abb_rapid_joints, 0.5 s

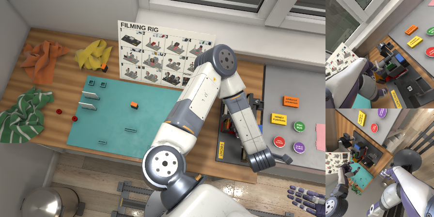R joints 39 64 -60 111 -58 65 -100, 365 -130 277, -47 88 4, 19 15 -97, 96, tips 15 -12 123, 21 106 124, 4 106 125, -13 107 122, -28 104 102. L joints 83 23 -118 124 48 -102 144, 403 118 176, -4 7 -100, -80 -61 -1, 25, tips 15 -19 124, 15 -74 125, 6 -43 73, -10 -40 62, -21 -39 58. Torso joints 904. Base. Camera 38 188 1139, 21 23 -95, 74 -68 0
T_ROB_R: MoveAbsJ [38.9,64.4,-59.7,111.0,-58.0,64.8,-100.0], vmax, fine, tool0;
T_ROB_R: g_MoveTo 96.0;
T_ROB_R: Set_thumb [15.0,-12.0,123.1];
T_ROB_R: Set_index [21.1,105.7,124.2];
T_ROB_R: Set_middle [4.0,106.2,125.3];
T_ROB_R: Set_ring [-12.5,106.7,121.6];
T_ROB_R: Set_little [-28.1,104.4,102.2];
T_ROB_L: MoveAbsJ [82.7,23.0,-118.1,123.5,47.5,-102.0,144.2], vmax, fine, tool0;
T_ROB_L: g_MoveTo 24.5;
T_ROB_L: Set_thumb [14.5,-19.2,124.3];
T_ROB_L: Set_index [15.1,-74.5,125.4];
T_ROB_L: Set_middle [6.1,-43.0,73.3];
T_ROB_L: Set_ring [-9.7,-40.1,62.2];
T_ROB_L: Set_little [-21.4,-39.1,57.9];
Set_torso [903.6];
Set_base [0.0,0.0,0.0];

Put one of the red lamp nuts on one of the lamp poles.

T_ROB_R: MoveAbsJ [39.0,64.4,-59.7,111.2,-58.1,64.8,-99.9], vmax, fine, tool0;
T_ROB_L: MoveAbsJ [87.7,47.2,-126.5,129.5,36.7,-91.2,134.1], vmax, fine, tool0;
T_ROB_L: g_MoveTo 25.1;
T_ROB_L: Set_thumb [15.4,-19.2,124.3];
T_ROB_L: Set_index [15.1,-74.9,125.4];
T_ROB_L: Set_middle [5.9,-43.9,74.7];
T_ROB_L: Set_ring [-9.7,-40.2,65.5];
T_ROB_L: Set_little [-21.4,-39.1,59.9];
